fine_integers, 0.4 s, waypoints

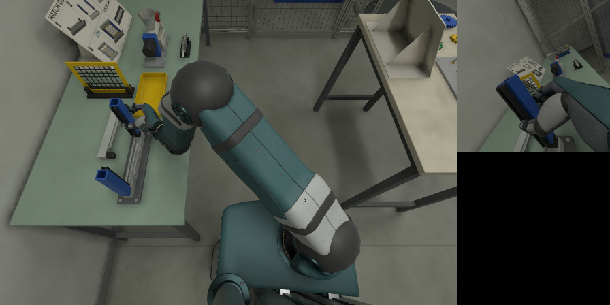R 424 562 160, -4 95 -30, 100 4 1, 34, tips 15 21 124, 21 69 126, 4 70 125. Base. Camera 3 178 800, 44 3 -90, 8 -100 0
42417,56209,16017,-13890,-14619,-10344,3373,1545,2102,12445,2092,6949,12558,400,7000,12524,0,0,0

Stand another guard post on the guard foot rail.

42432,56271,15210,-13888,-14619,-10349,1882,1721,4235,11924,2013,5451,12161,428,6125,12234,-1,0,-3
